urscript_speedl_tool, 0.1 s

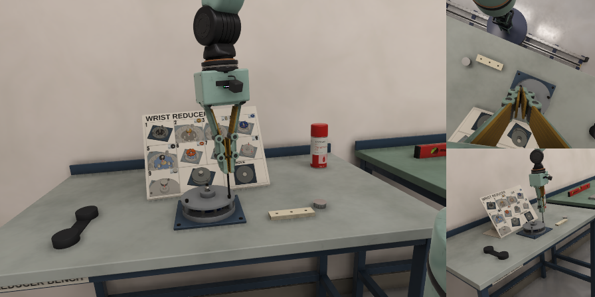R -4 216 684, 1 100 0, -94 1 -33, 4. Base. Camera 367, -2 25 97, 100 6 0

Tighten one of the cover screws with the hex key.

speedl(in_tool([0.002, -0.003, 0.001, -0.02, -0.01, 1.50]), a=5)
rq_move(255)
set_base([0.000, 0.000, 0.00])
